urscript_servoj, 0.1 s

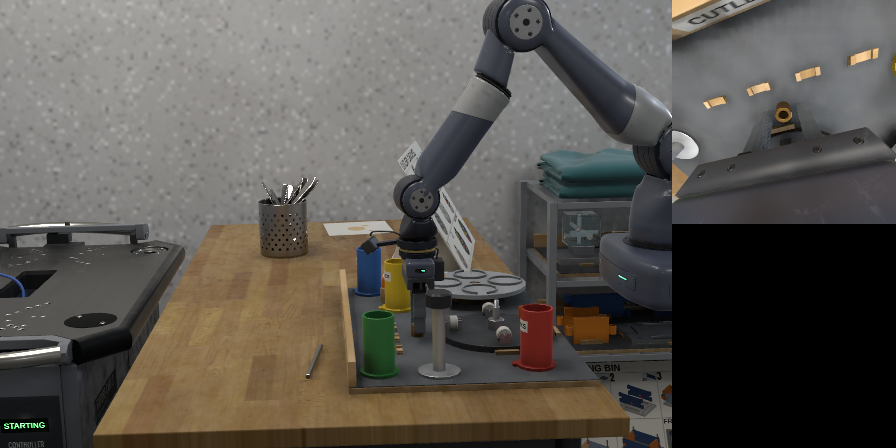R joints -5 57 86 0 37 8, 524 43 36, 0 0 -100, -4 -100 0, 38. Torso joints 520. Base. Camera 752 1704 534, -5 -98 -19, -100 6 -3
servoj([-0.0918, 0.9963, 1.5068, -0.0018, 0.6392, 0.1339])
rq_move(167)
set_torso([0.520])
set_base([0.000, 0.000, 0.0000])

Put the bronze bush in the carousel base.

servoj([-0.0917, 1.0051, 1.5045, -0.0017, 0.6316, 0.1337])
